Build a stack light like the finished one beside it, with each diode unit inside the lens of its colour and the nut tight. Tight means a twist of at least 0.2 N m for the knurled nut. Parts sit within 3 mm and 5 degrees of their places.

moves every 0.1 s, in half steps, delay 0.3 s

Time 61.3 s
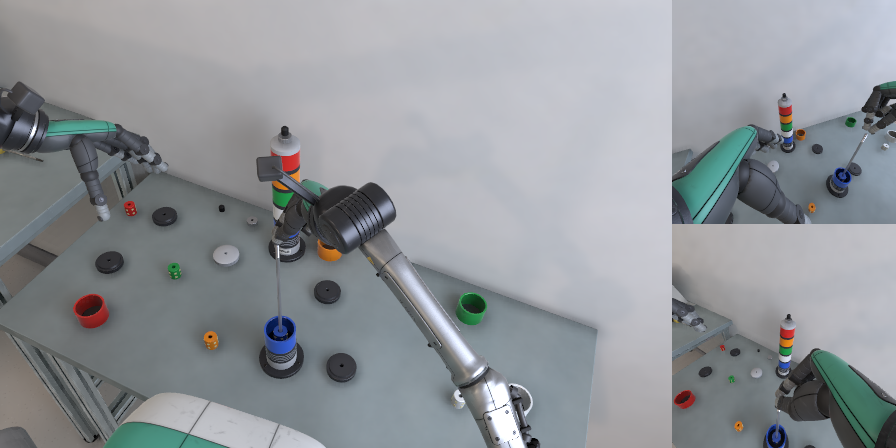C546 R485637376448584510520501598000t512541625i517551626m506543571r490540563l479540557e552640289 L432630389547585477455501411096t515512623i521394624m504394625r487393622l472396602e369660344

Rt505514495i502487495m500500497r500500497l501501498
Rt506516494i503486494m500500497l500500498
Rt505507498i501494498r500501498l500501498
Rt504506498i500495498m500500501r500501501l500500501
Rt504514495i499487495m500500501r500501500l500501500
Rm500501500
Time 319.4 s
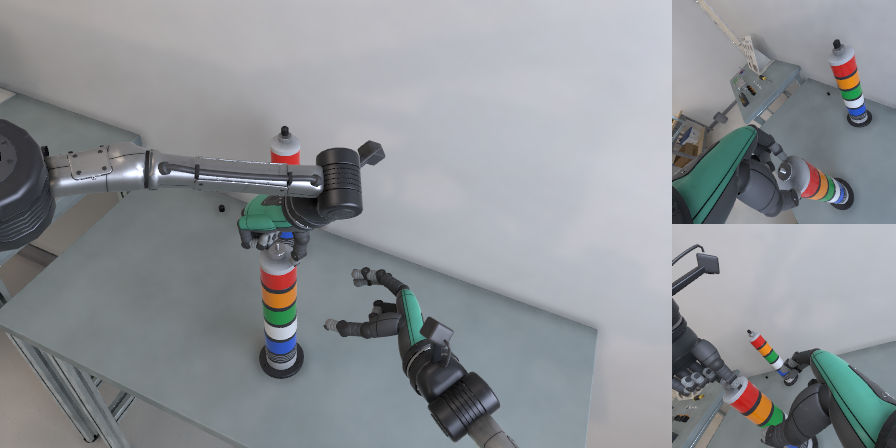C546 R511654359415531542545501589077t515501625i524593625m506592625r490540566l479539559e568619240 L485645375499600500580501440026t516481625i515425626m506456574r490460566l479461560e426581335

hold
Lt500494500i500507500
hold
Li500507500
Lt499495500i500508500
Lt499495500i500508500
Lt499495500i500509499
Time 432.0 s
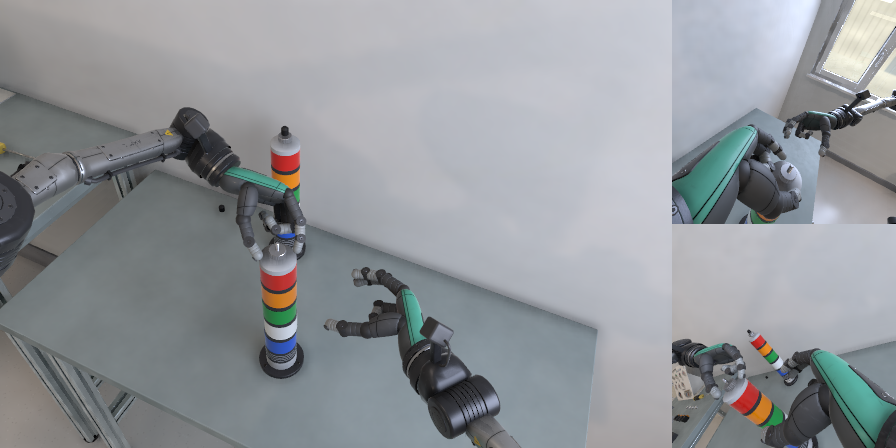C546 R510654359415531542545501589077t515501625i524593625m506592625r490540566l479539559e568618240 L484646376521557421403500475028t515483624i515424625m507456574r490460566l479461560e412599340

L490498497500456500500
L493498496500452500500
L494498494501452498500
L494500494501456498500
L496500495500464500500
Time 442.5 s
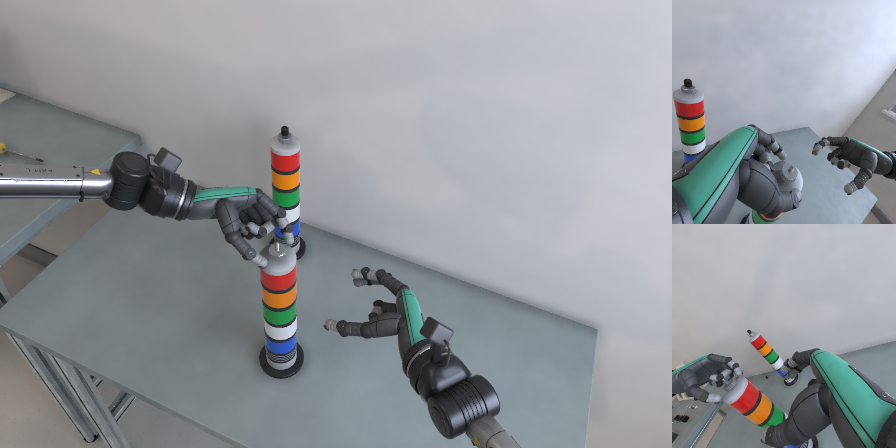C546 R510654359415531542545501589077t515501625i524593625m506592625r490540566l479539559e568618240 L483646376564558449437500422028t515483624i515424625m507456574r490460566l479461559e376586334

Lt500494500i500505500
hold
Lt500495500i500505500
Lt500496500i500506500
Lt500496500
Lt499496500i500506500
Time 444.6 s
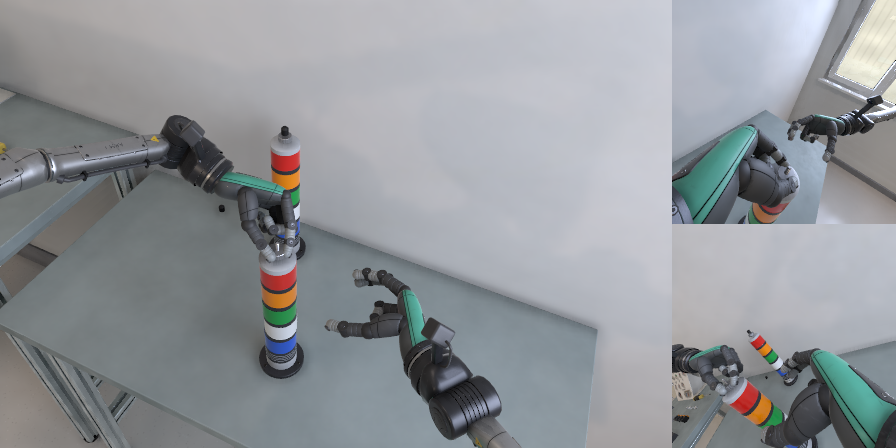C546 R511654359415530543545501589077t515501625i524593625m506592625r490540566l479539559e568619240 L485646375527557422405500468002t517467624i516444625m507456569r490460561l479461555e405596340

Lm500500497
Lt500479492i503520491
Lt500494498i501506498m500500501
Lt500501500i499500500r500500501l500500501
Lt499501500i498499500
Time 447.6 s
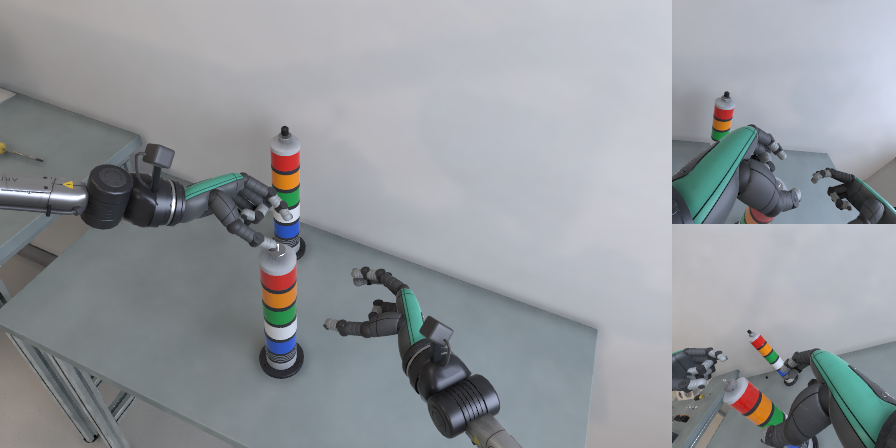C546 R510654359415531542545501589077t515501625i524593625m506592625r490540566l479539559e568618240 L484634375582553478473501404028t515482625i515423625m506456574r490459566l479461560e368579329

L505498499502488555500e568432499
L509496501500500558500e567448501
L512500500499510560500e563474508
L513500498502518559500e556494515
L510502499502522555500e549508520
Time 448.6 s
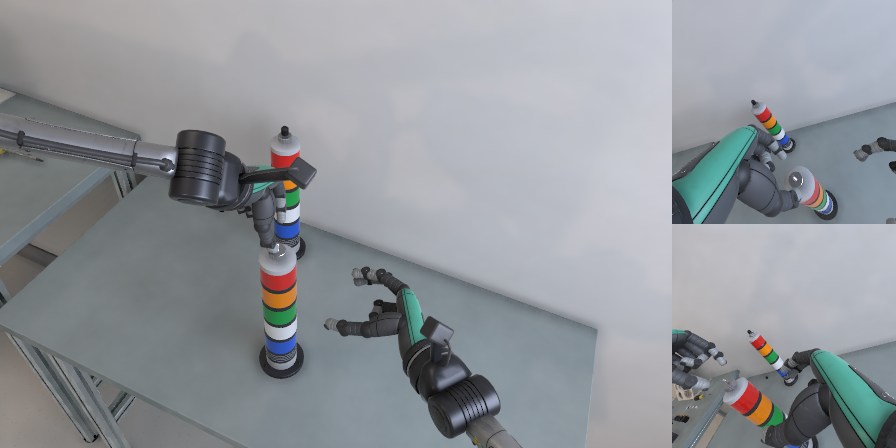C546 R510654359415531542545501589077t515501625i524593625m506592625r490540566l479539559e568618240 L484635375516599498483500401028t515482625i515423625m506456574r490459566l479461560e391563331

L501500498503506507500
hold
hold
L500500500
hold
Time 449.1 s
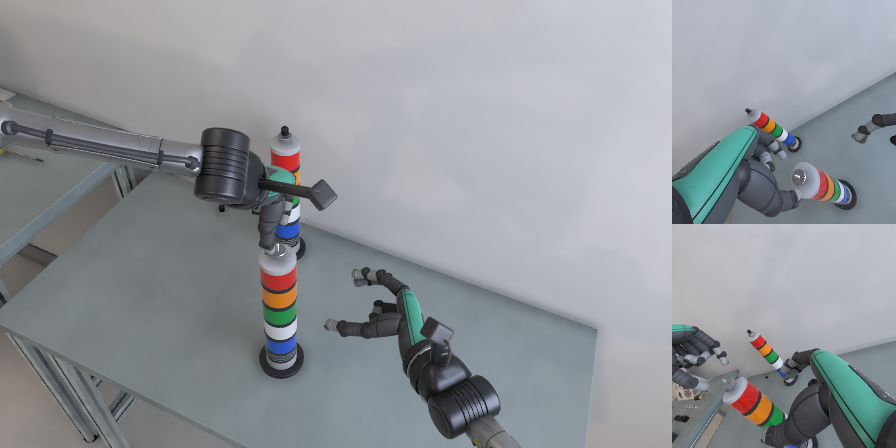C546 R511654359415531542545501589077t515501625i524593625m506592625r490540566l479539559e568618240 L485636375500600500472500404028t515482625i515423625m506456574r490459566l479461560e397563332

Lt500503500i501496501m500500504
Lt500512501i501489501m499496521
Lt500522500i504481501m498474543
Lt500525498i507477498m499448544
Lt500518498i506484498m501448527
Li505491498m502463507
Lt500503499i502497499m502483500
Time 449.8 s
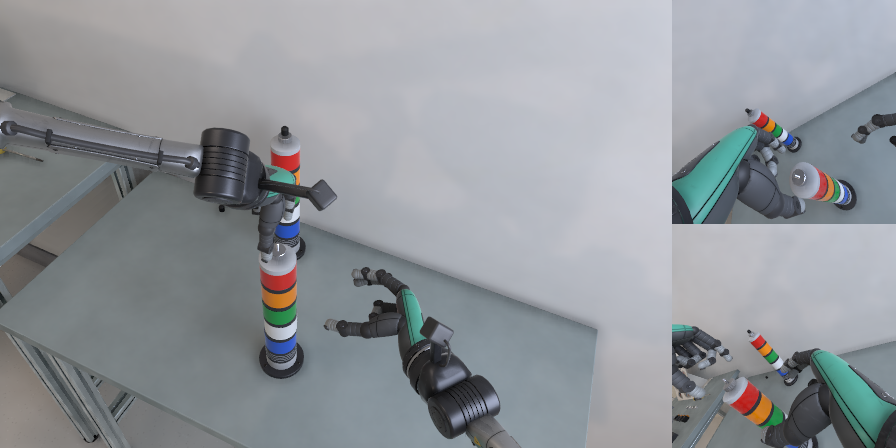C546 R510654359415531542545501589077t515501625i524593625m506592625r490540566l479539559e568618240 L485636375500600500471500404058t515499626i518407627m505443610r490459566l479461560e397563332

hold
hold
hold
hold
hold
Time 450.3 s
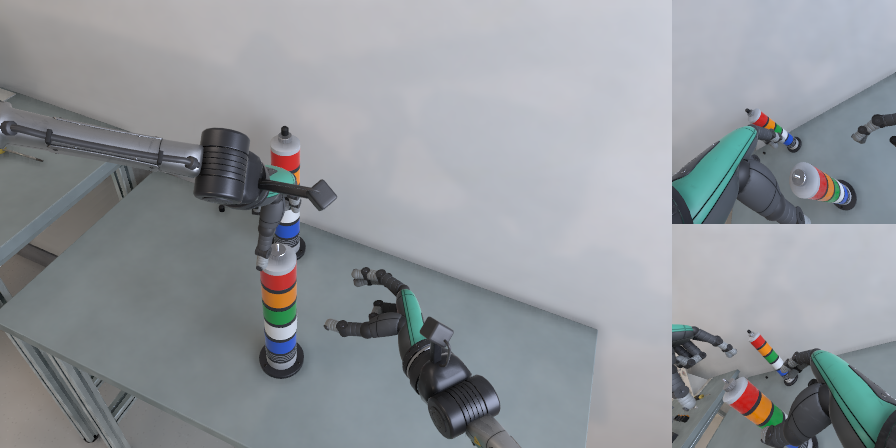C546 R510654359415531542545501589077t515501625i524593625m506592625r490540566l479539559e568618240 L485636375500600500471500404096t515512623i524394624m507394625r490459566l479461560e397563332

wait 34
Lt500498501i500501501
L501504498t500489502i500510502m500506500
L501510498t500484501i500515501m500511500e499512506
L501514498i500510500m500512500
L500514500t500490500i500504498m500512500e497520510
L500516500t500490500i500505499m500512500
L498518499t500486500i500511500m500512500
L499518497t500488500i500512500m500512500
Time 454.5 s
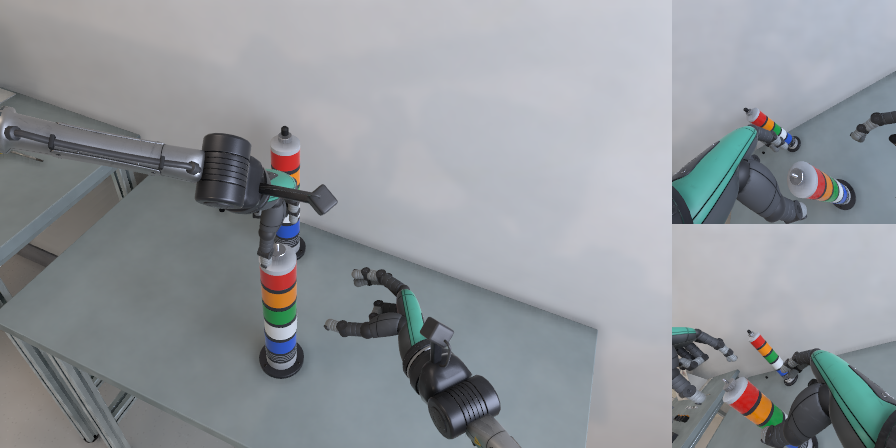C546 R511654359415531542545501589077t515501625i524593625m506592625r490540566l479539559e568618240 L485638375500600500471500404076t515497624i523409626m507404625r490459566l479461560e397565333

L500516500t500497500i500511500m500507500
L500512500t500498500i500505500m500505500
L500510500t500502500i501500500m500501500
L500510500t500495499i500501499m500503499r500500499l500500499
L500508500t500499500i500503500m500502500r500501500l500500499
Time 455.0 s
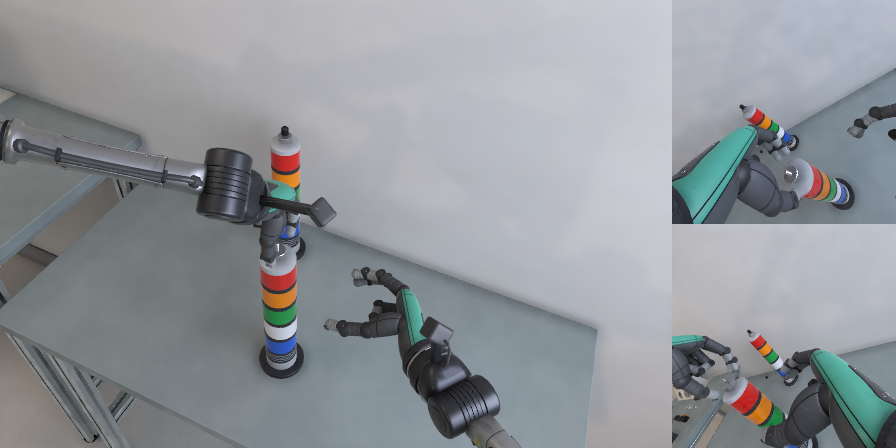C546 R510654359415531542545501589077t515501625i524593625m506592625r490540566l479539559e568618240 L485642375500600500471500404045t515482625i523422626m507422626r490459566l479461560e397568335

Lt500496500m500502500
L500500500t501491499i500505500m500505499r500500498l500500498
Lt501500500i500501500m500501500r500499500l500500501
Lt500503500i500499500m500499500r500500501
hold
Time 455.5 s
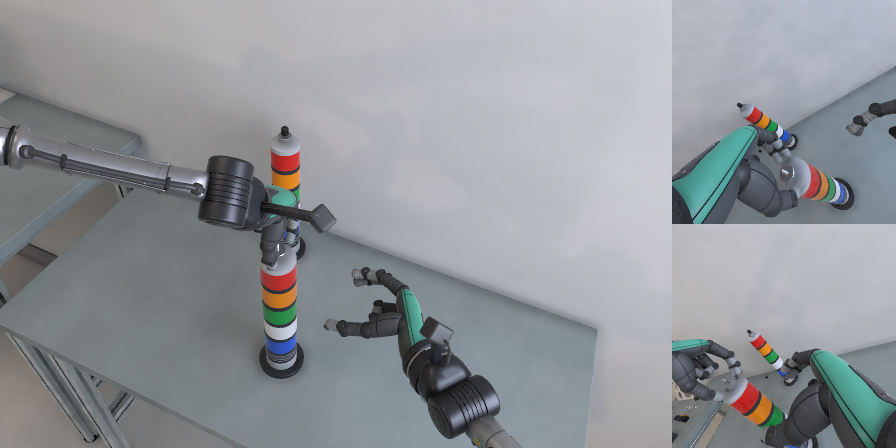C546 R510654359415531542545501589077t515501625i524593625m506592625r490540566l479539559e568618240 L485644375500600500472500404040t515481624i524426625m506425625r490460566l479461559e397569335

L500500500
Lt500498500i500503500m500503500
Lt500495500i500505500m500505500
L500500500i500505500
Lt500496500i500505500m500505500
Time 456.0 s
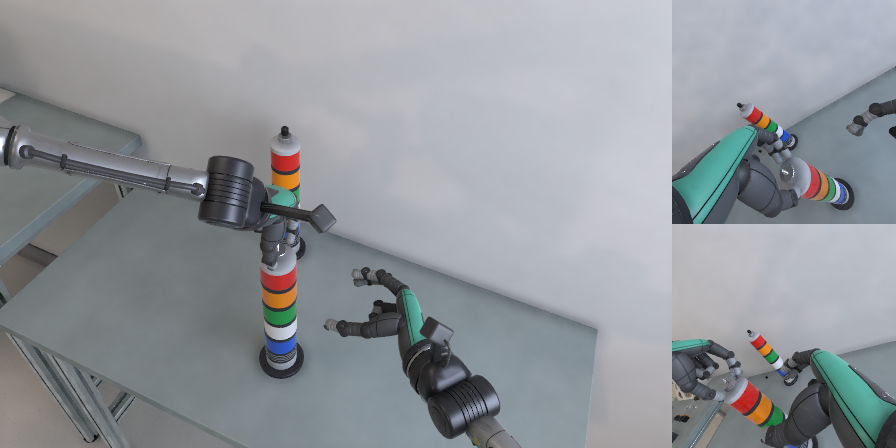C546 R510654359415531542545501589077t515501625i524593625m506592625r490540566l479539559e568618240 L485645375500600500471500404039t515480624i524426625m506426625r490460566l479461560e398569335

Lt500497500i500505500m500505500
Lt500497500i500505500m500505500
Lt500496500i500505500m500505500
Lt500496500i500505500m500505500
L498500499500502500500t499501500i500505500m500499500
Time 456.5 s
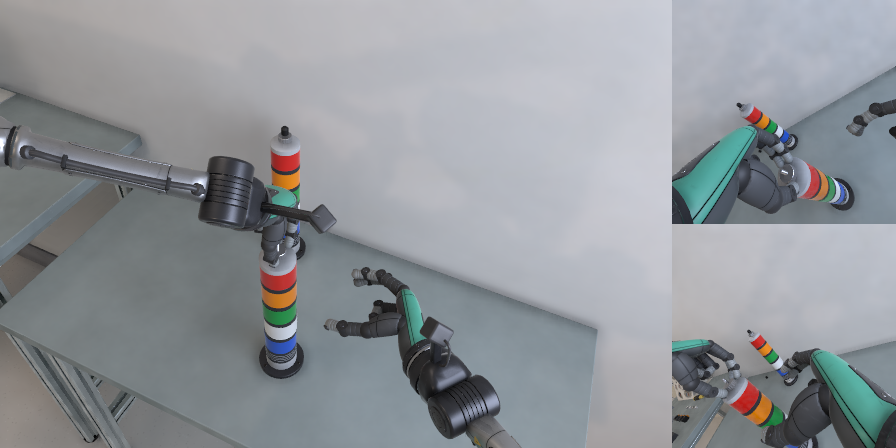C546 R510654359415531542545501589077t515501625i524593625m506592625r490540566l479539559e568618240 L485645375500600500471500404025t515474624i524434625m506434625r490460566l479461560e398569335

L498500499500508500500t500493499i499504499m500504499
L498500499500514500500t502477493i498510496m499511495r500500498l500500498
L498500499500522500500t504463484i497517492m499518491r500500497
L498498499500528500500t503469487i498516494m499515493l501500497
L498498499500526500500t502473489i498514495m499513494r500500497
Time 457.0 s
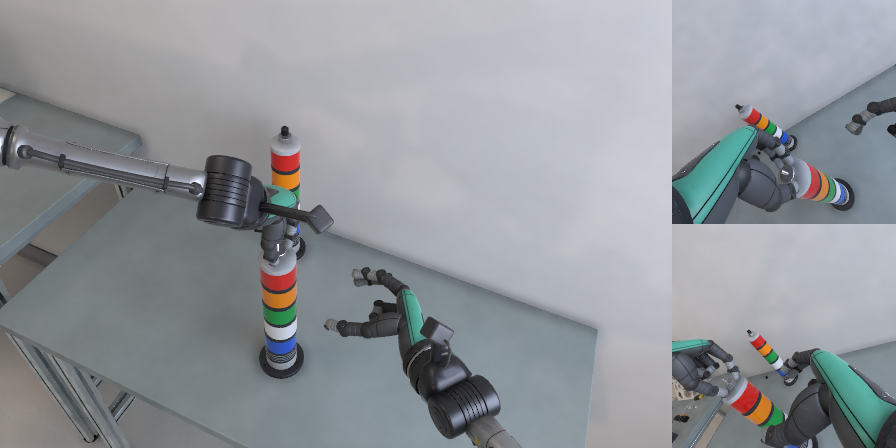C546 R511654359415531542545501589077t515501625i524593625m506592625r490540566l479539559e568618240 L485645375500600500468501405020t516472625i524438626m507436625r490460566l479461560e397569335

L500496500500520500500t501472488i497515494m499514493r500500497l501500497
Lr500500497
L500496500500504500500t499472489m500514494r500500497l500500498
Lt499468486i497517493m500515493r500500497l500500498
Lt500465483i497519492m500517492l500500498
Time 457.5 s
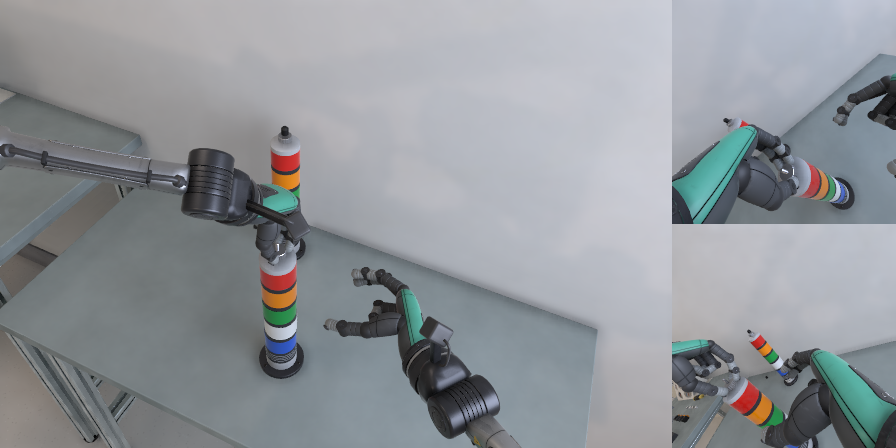C546 R510654359415531542545501589077t515501625i524593625m506592625r490540566l479539559e568618240 L485645375500600500450500414016t518469624i524439625m505438625r490460561l480461555e392571335

Lt500463482i497520492m500518492r500499498l500499498
L500496500500508500500
L500496500500514500500m500518491e492498498
L500498500500518500500t499463482r499499499l500499499
L498496499501518498500
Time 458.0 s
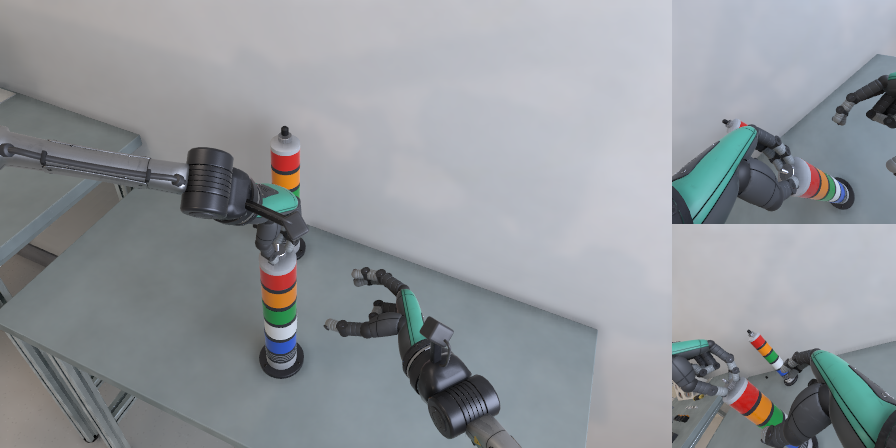C546 R510654359415531542545501589077t515501625i524593625m506592625r490540566l479539559e568618240 L485645375500600500449500414015t518469624i525440625m505438625r491460558l479460552e392571335

hold
L499498502500504500500t498464482i495517492m502518490r500498499l500499499
hold
hold
Lt498472488i496513494m500514493
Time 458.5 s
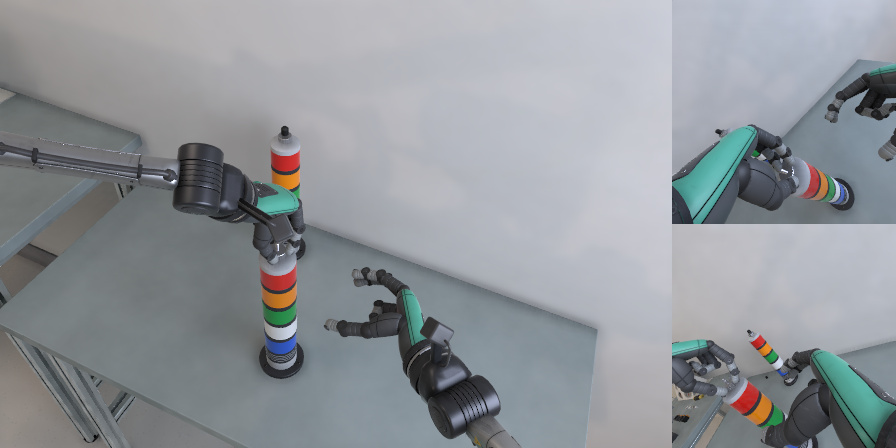C546 R511654359415531542545501589077t515501625i524593625m506592625r490540566l479539559e568618240 L485645375501600501439501421014t519468624i526441625m503438625r490459557l479459551e390572335

Lt498490497i498505498m500505498
Lt500501500i500499500m499500500r500501500
Li500499500m500499500
Lt499501500i500499500m500498500
Lt499501500i500498500m500498500
L498498499t498504500i500493500m500495500r500500502l500501501
Lt497511500i499487500m500489500r500500504l500502503
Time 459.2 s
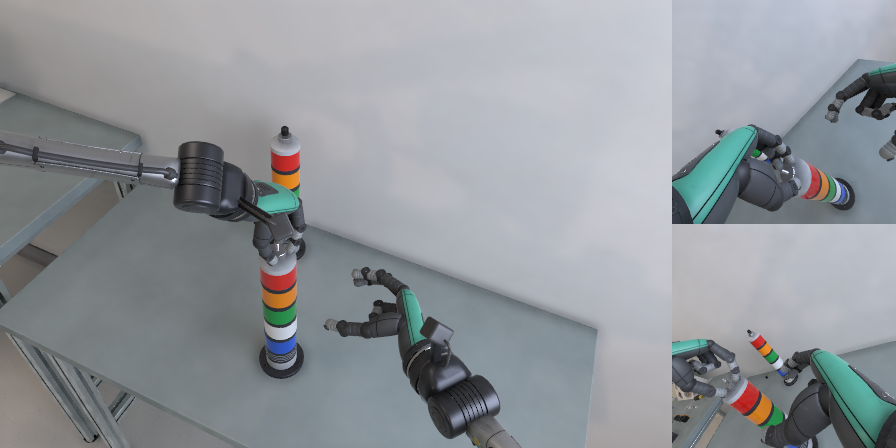C546 R511654359415531542545501589077t515501625i524593625m506592625r490540566l479539559e568618240 L485645375500600501438501421020t520472624i526439625m505436625r490458556l478458551e390572335

Lt496510500i498489500m501491500r500501507l500502506
Lt497506500
Lt498501500r500500503
Lr500500502l500500502
Lr500500502
Lr500501503l501500503
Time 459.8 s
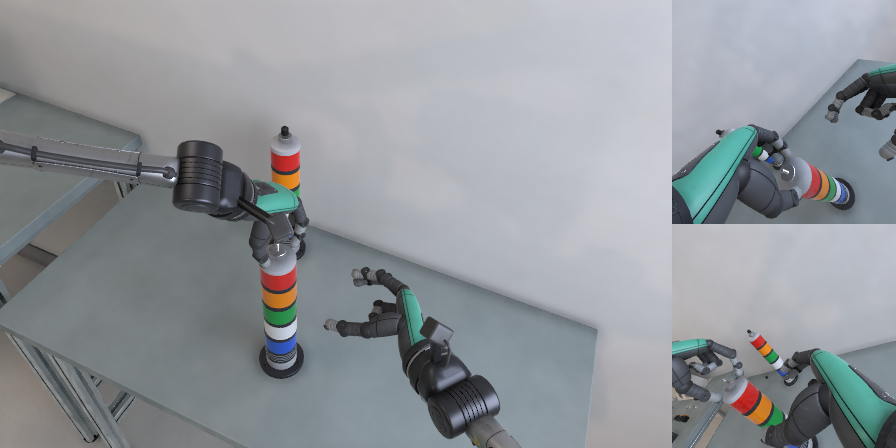C546 R510654359415531542545501589077t515501625i524593625m506592625r490540566l479539559e568618240 L485644375500600501438501421041t516482624i525426625m506426625r490459562l478460555e390572335

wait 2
Lt500495500i499504500m500505500
hold
Lt500495500m500505500
Lt500496500i500503500m500505500
Lt500496500i500503501m500505500
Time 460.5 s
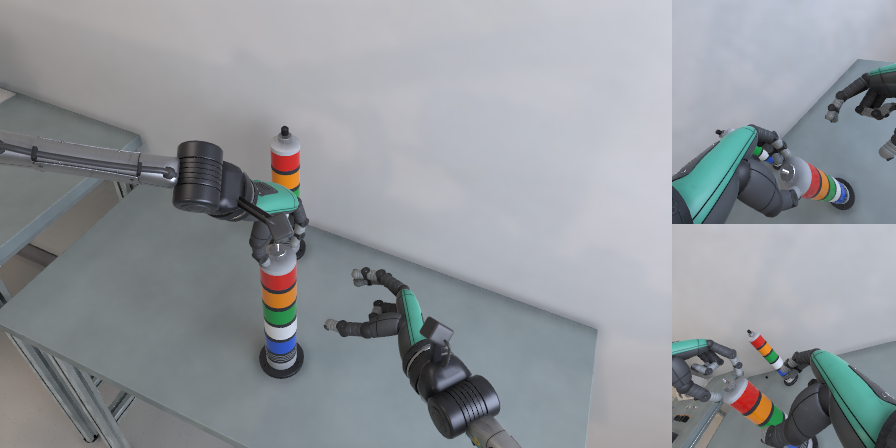C546 R510654359415531542545501589077t515501625i524593625m506592625r490540566l479539559e568618240 L485644375500600500438500421040t515481624i524426625m506426625r490460566l479460560e390572335

Lt500496500i500503501m500505500
Lt500496500i500504500m500505500
Lt500496500i500506500m500505500
Lt500501500i500506500m500500499
Li500505500m500499499
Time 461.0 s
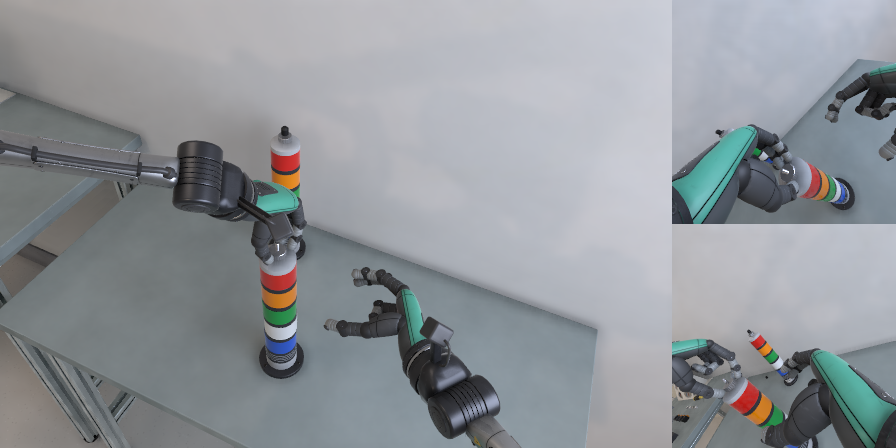C546 R510654359415531542545501589077t515501625i524593625m506592625r490540566l479539559e568618240 L485644375500600501438501421025t515473624i523432626m506435625r490460566l479460560e390572335

L500500500500510500500t500498499i500501499m500502499
L500500500500530500500t500490498i499504498m500506499r500500499l500500499
L498500499500550500500t501486497i499506498m500508498r500500497l500500497
L498500499500566500500t501485496i499507498
L500500500500576500500t500485496i499508498m500508497r500500497l501500497e480552509
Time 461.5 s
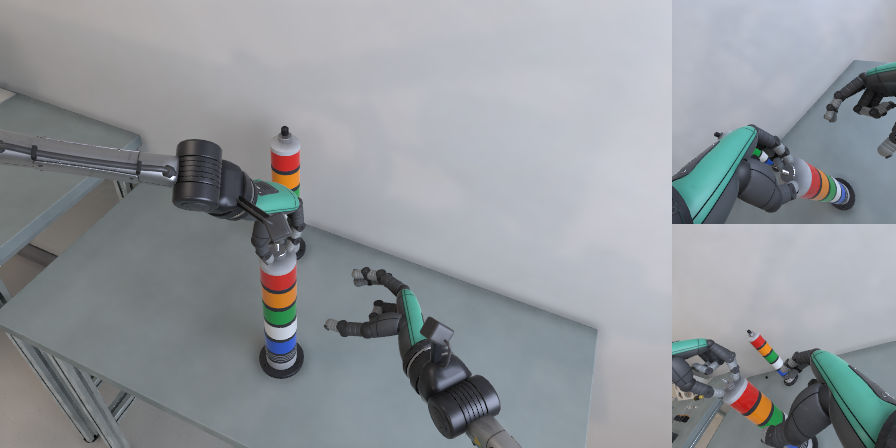C546 R511654359415531542545501589077t515501625i524593625m506592625r490540566l479539559e568618240 L485644375500600501434500425021t515473624i524437625m506436625r490460566l479460560e389572335

Re500500500 L501500498500580500500t497485495i499509497m500508497r500500497l501500498e492576514
L501500498500582500500t495483495i499510497m500508497l500500498
L500502500500576500500t493480493i499510497m500509496r500500497l500500498
L499500502500564500500t491481493l500500498
L498500503501538498500i499507498m500510496r500500497l500499498
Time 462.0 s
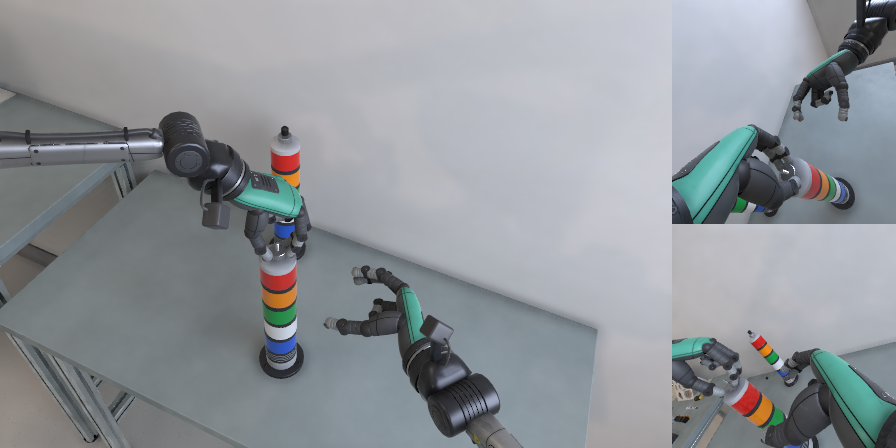C546 R510654359415531542545501589077t515501625i524593625m506592625r490540566l479539559e568617240 L485645375500600500403500478016t521470624i524439625m506438625r491460562l479460556e385583337

Lt489482494l500499498
L500500504500504500500
Lt487482494r499499499l500499498
hold
Lt493488496i499504498m500507497r500499499
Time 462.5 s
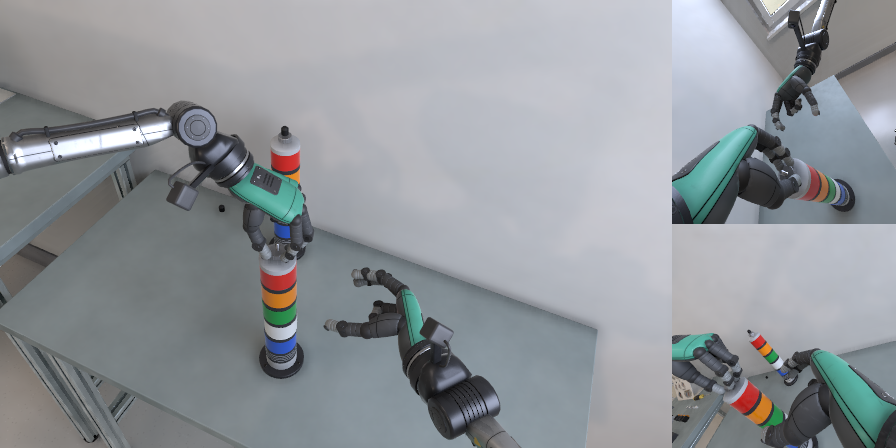C546 R510654359415531542545501589077t515501625i524593625m506592625r490540566l479539559e568618240 L485645374501600500401501515014t523468624i524441625m505438625r491460558l479459553e389592339

Lt497496499i500501500m500502499r501500500l500500501
Lt500501500i500499500m500499500r501501501l500501501
Lt499501500i500499500m500498500r500501501
Lt498502500i500498500m500498500
Lt498502500i500498500m500497500
Lt497506500i500492500m500494500r500500502l501500502
Lt494512500i500486500m501490500l501502503
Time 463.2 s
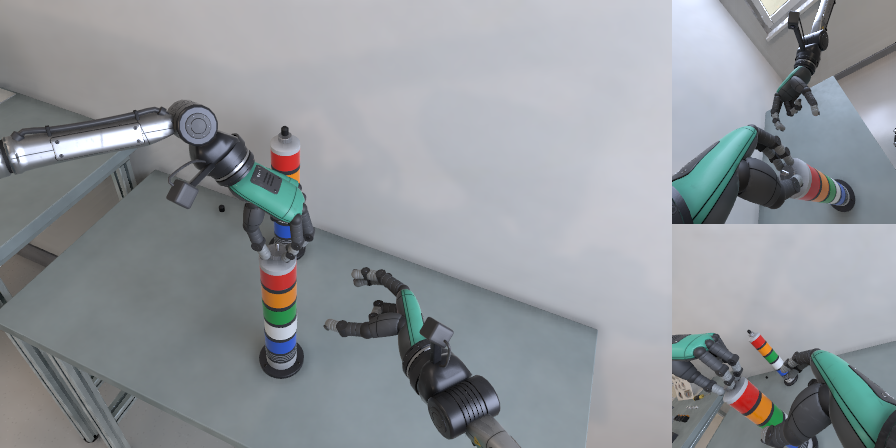C546 R510654359415531542545501589077t515501625i524593625m506592625r490540566l479539559e568618240 L485644375501600500401501515016t524470624i524439625m505437625r491460558l478459552e389592339

Lt493511500i499489500m501491500r499499504l500501505
Lt495505500r500500504
Lr500500502l500500503
Lt499499500r500500502
Lt499499500r500500502l500500502
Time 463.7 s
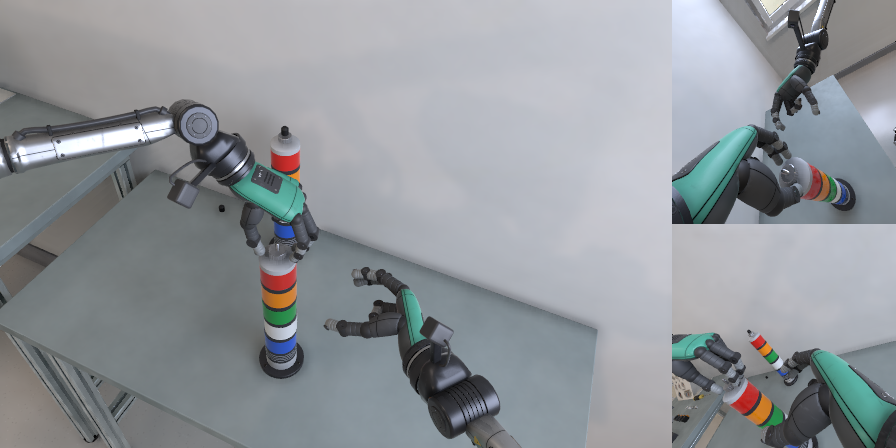C546 R510654359415531542545501589077t515501625i524593625m506592625r490540566l479539559e568618240 L485645375501600500401501515040t518481624i524426625m506427625r490460561l479461555e390592339

hold
Lr500500502
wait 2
L500484500500494500500
L500464500500488500500
L497442505500480500500
L492432514498472499500e485464493
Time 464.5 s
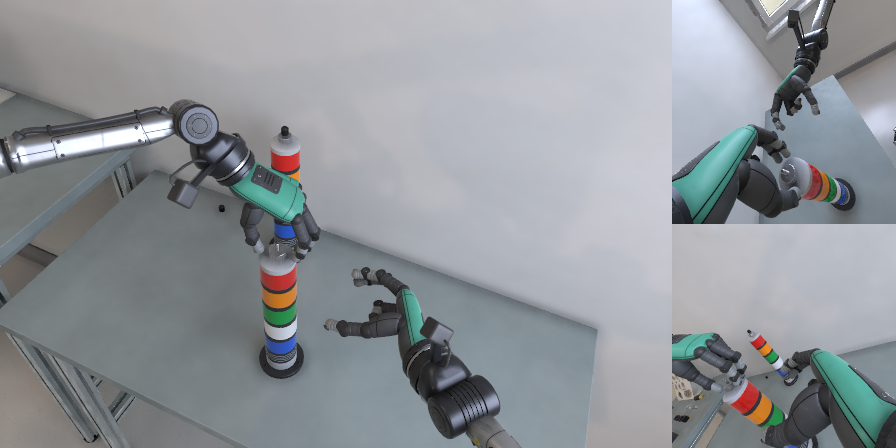C546 R510654359415531542545501589077t515501625i524593625m506592625r490540566l479539559e568618240 L485645375501600500401501515042t515481624i523425625m506425625r490460566l478461559e390592339

Re500500500 L478444533494460494500
L462464556491452488500
L452482569489448487500e463498487
L451478573490448485500
L451482571490448485500
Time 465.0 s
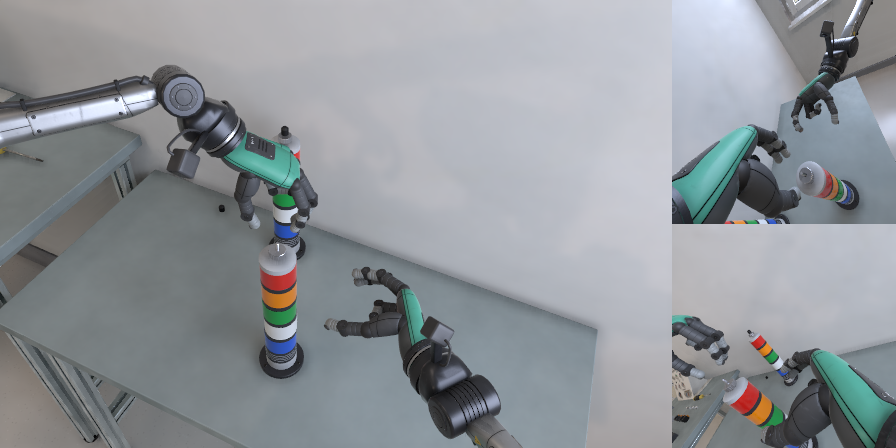C546 R511653359415530543545500589077t515501625i524593625m506592625r490540566l479539559e568617240 L483631379503600499400502493042t515481624i523425625m506425625r490460566l478461559e386585337

L452482569490448485500
L452480569492448486500
L452482569491448488500e485488491
L452482569489448487500
L452478569490448485500
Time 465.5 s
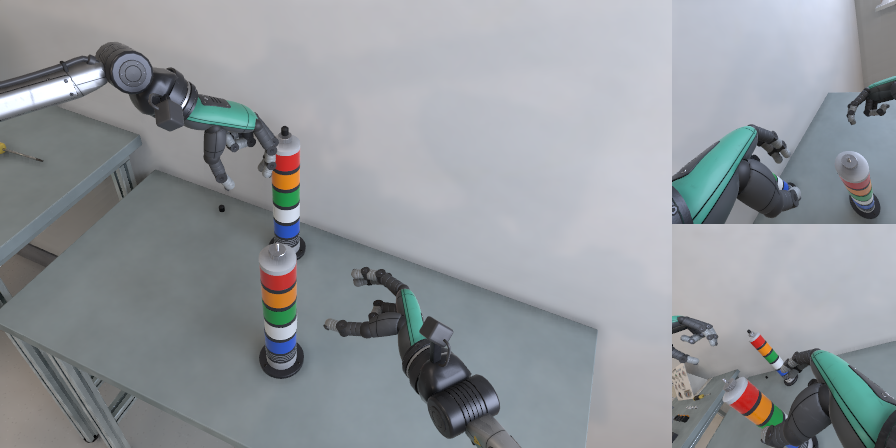C546 R510654359415531542545501589077t515501625i524593625m506592625r490540566l479539559e568618240 L471626397518598493416512448042t515481624i523425625m506425625r490460566l478461559e378585335

L449482570492448486500
L450480572492448486500
L453482570489448487500e513484501
L454482568489448487500
L455480567492448486500
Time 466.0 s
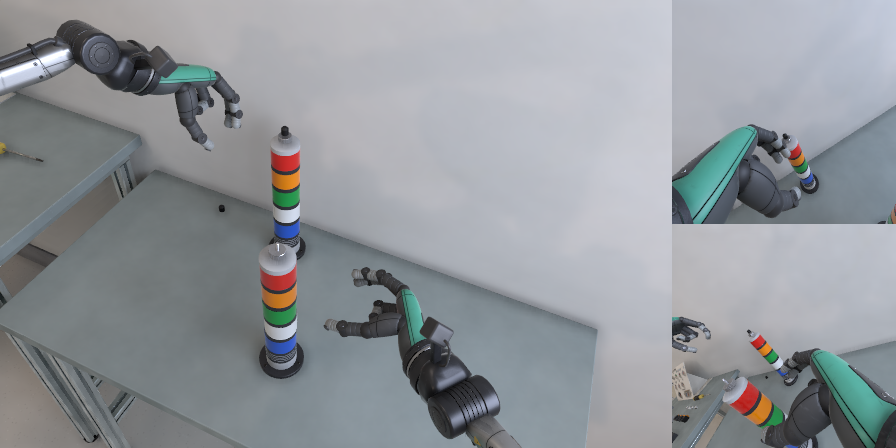C546 R510654359415531542545501589077t515501625i524593625m506592625r490540566l479539559e568618240 L461622414532595495447514417042t515481624i523425625m506425625r490460566l478461559e375583334

L455480567492448486500
L459482561491452488500
L464488553492458490500
L473490542495466492500
L479490534497472493500
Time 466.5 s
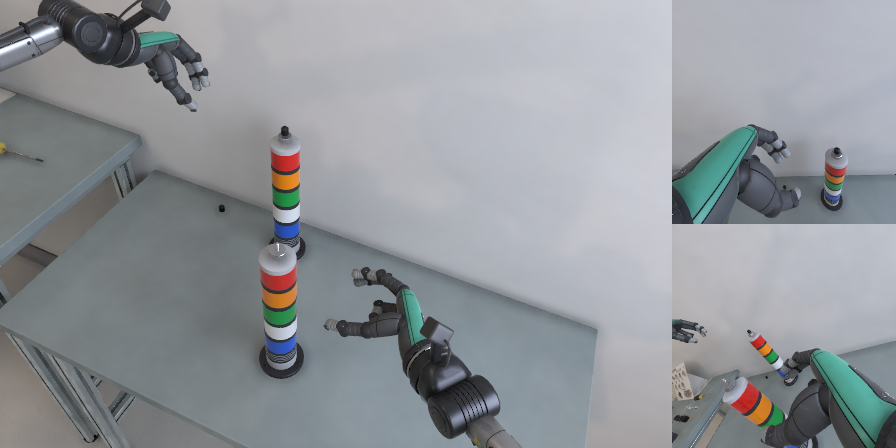C546 R510654359415531542545501589077t515501625i524593625m506592625r490540566l479539559e568618240 L448616435545589506497508400042t515481624i523425625m506425625r490460566l478461559e380581335

L485492526496480495500
L489494519498484496500
L494498510
hold
L498498499500500500500
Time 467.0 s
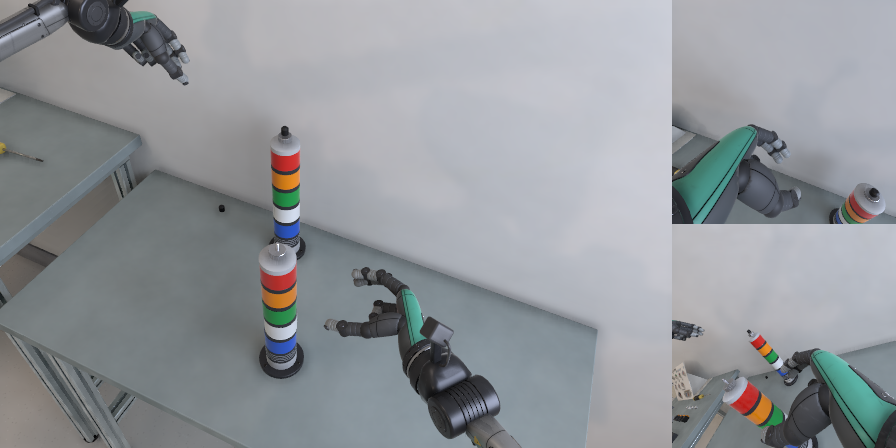C546 R511654359415531542545501589077t515501625i524593625m506592625r490540566l479539559e568618240 L441613446549586514526501404042t515481624i523425625m506425625r490460566l478461559e389580337

hold
L500498500
Lt500504501i500495502m500504498
Lt499513501i497485502m499519487
Lt500523500i495478500m499527471
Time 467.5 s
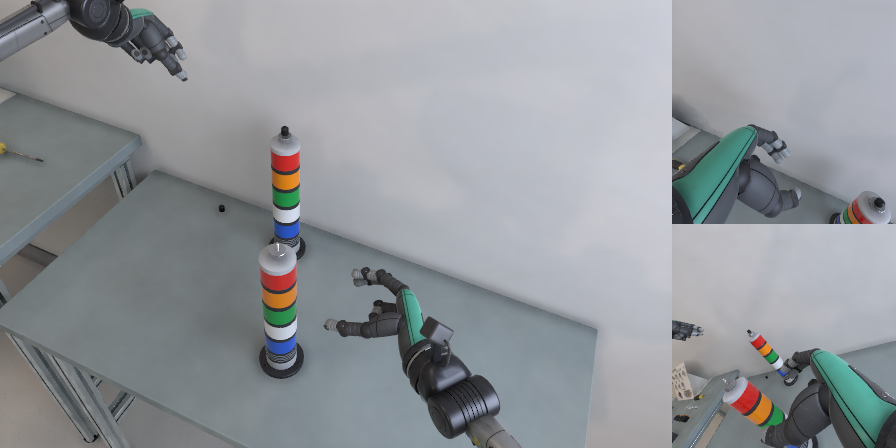C546 R510654359415531542545501589077t515501625i524593625m506592625r490540566l479539559e568618240 L440613447549586516530501405042t515481624i523425625m506425625r490460566l478461559e391580338

Lt500525498i493477497m500525457
Lt500518498i494484497m501513468
Lt500509498m501503481
Lt500503499m501500492
hold
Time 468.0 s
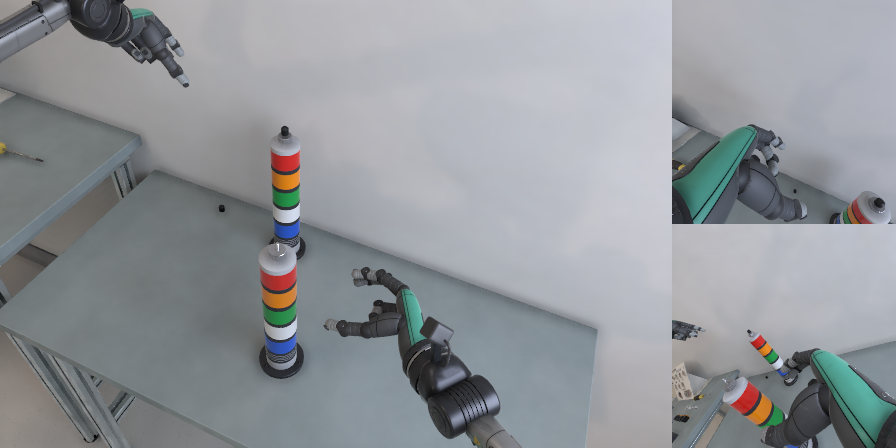C546 R510654359415531542545501589077t515501625i524593625m506592625r490540566l479539559e568618240 L440613447549586516530501405060t515503625i519402626m505453594r490460566l478461559e391580338

hold
L500502500
R500498500e503508499 L500504500e503506502
L501508503
Re503516495 L501512503e502524504
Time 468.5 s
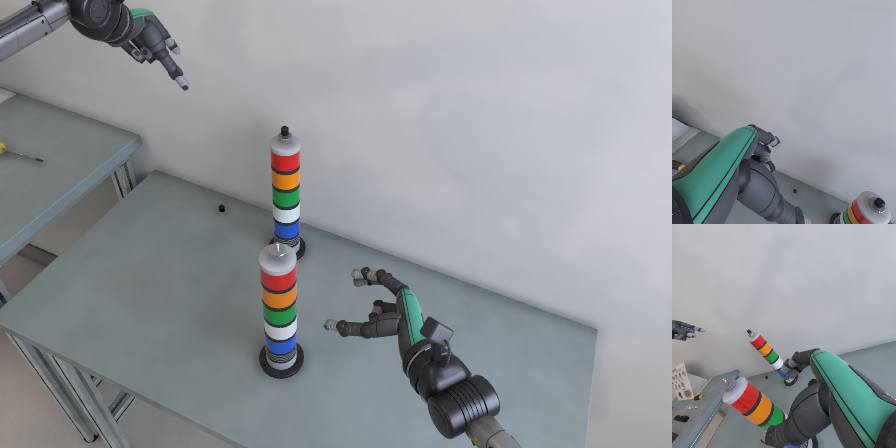C546 R510654359415531542545501589077t515501625i524593625m506592625r490540566l479539559e568618240 L440613447549586516530501405071t515512623i515396624m506456574r490460566l478461559e391580338

Re503516495 L500512500e497528505
R498500499e505522496 L498520499e495532504
Re505522496 L500520500500500500500e495530504
Re505526496 L500522500e495532504
Re506528494 L500524500e492534505
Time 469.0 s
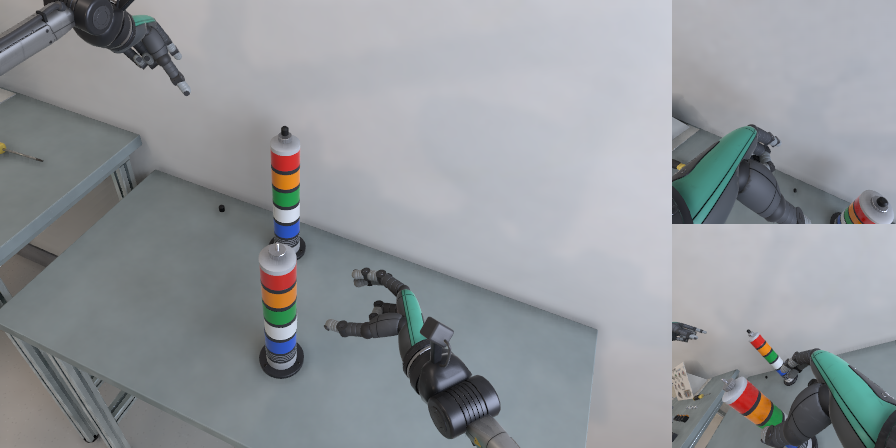C546 R511654359415531542545501589077t515501625i524593625m506592625r490540566l479539559e568621240 L440616448549586516530501405071t515512623i515396624m506456574r490460566l478461559e391584338

R501498498e506532494 L500528500e492540505
Re508532495 L500530500e491542507
Re507532497 L501534498e491544507
Re507534500 L501536498e491548507
Re509534501 L500536500500500500500e491548507
